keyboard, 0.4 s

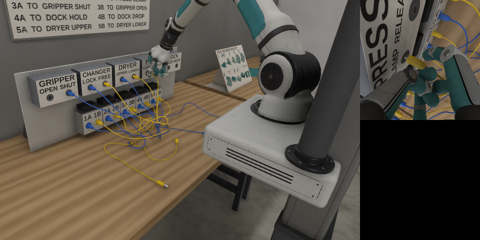R -106 363 1209, -38 91 15, 21 25 -95, 35, tips 0 29 98, 20 -7 146, 16 22 108, -12 16 146, 15 5 119. Base. Camera 593, 4 45 89, 100 -9 0

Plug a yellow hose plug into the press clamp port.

> d11 f1 s9 i4 j4 x1
